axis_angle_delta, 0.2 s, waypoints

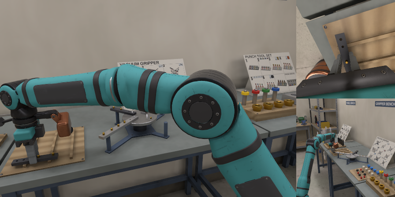R 670 635 23, -1 0 -100, 99 -11 -1, 23. Camera -25 487 412, 89 -35 -30, -37 -93 -2

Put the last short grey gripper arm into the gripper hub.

position: 0.0 0.0 1.3; rotation: 0.69 -0.72 0.14 0.1; gripper: 0.1
